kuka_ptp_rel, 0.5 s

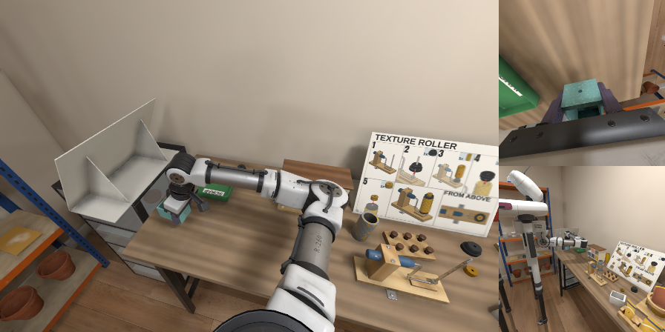R joints 24 81 -86 118 80 -83 14, 608 302 68, 5 25 -97, -98 19 0, 56. Torso joints 655. Base. Camera 254 14 616, 75 12 -65, 16 -99 0

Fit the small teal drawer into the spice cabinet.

PTP_REL {A1 16.31, A2 3.96, A3 5.61, A4 10.83, A5 6.26, A6 -6.32, A7 16.47}
GRIP(46.3)
SET_torso({t1 -2.2})
